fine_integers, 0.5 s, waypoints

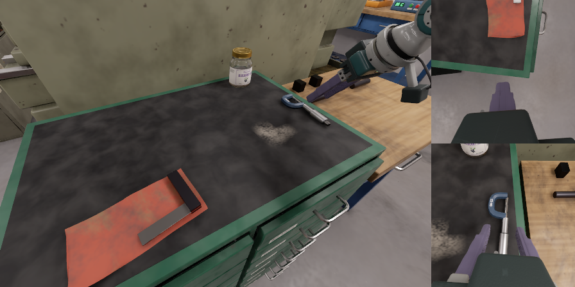R 411 -455 963, 56 -7 -83, -12 -99 0, 42. L 320 223 1021, 5 -25 -97, -98 -21 0, 0. Head -28 44. Camera 173 -39 1191, 64 -34 -69, -47 -88 0
41137,-45460,96340,29640,-1775,9171,4233,31978,22287,102118,23023,-18699,2965,0,-4879,7650

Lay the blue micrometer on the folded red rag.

42738,-46181,91637,29465,-2102,9109,4233,31974,22301,102123,23022,-18698,2963,18,-4876,7665
